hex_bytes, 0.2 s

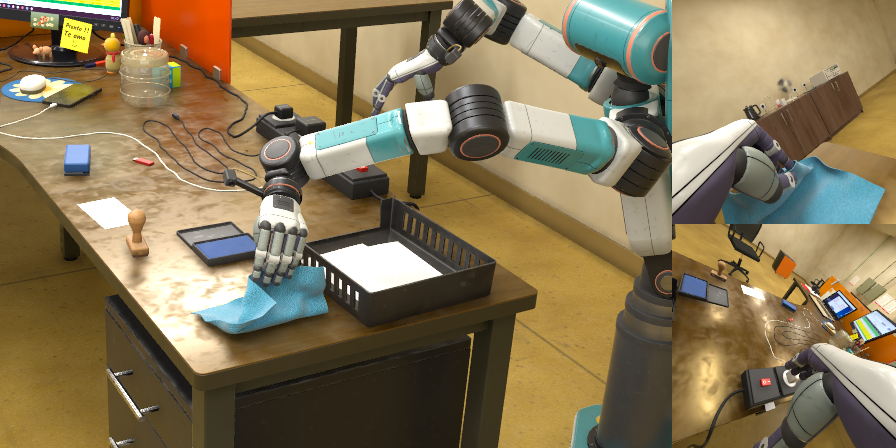R 169 687 2069, 0 100 0, -96 0 26, 93, tips 15 -10 122, 21 103 119, 4 105 123, -13 105 119, -28 101 98. L -75 782 1542, -17 86 -49, -18 46 87, 0, tips 16 -40 123, 21 -56 121, 4 -50 124, -13 -48 119, -28 -50 106. Camera 858, 2 41 91, 100 -5 0

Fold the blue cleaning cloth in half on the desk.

80180080080080080000080080080080080080080080080080080080080080080086092581C8607D2832FFF8008008008007E1809800800800800800800800800800
